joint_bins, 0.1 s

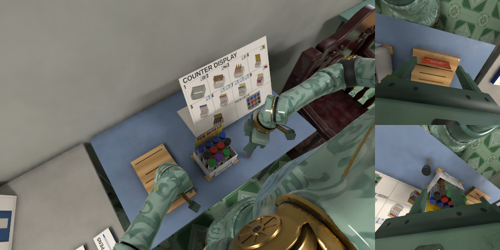R joints 47 27 -85 120 73 -107 78, 291 -44 168, 12 12 -98, -71 71 0, 51. L joints 25 54 -66 112 70 -89 83, 285 262 81, -2 1 -100, 0 100 1, 97. Torso joints 455. Base. Camera 103 323 893, 43 -27 -86, -56 -83 -2

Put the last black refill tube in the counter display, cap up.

124 138 128 132 121 136 121 117 128 128 128 128 128 128 128 226 128 128 128 128
